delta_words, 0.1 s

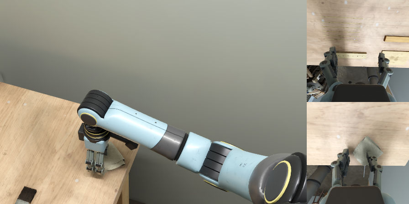R -104 994 597, -1 100 -1, 26 1 97, 50. L -471 856 -20, 0 100 0, 30 0 95, 104. Camera 1909, 3 78 63, 100 -4 0

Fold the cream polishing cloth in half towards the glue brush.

R right 11 down 1 away 11 cw 22 tipright 1 L right 0
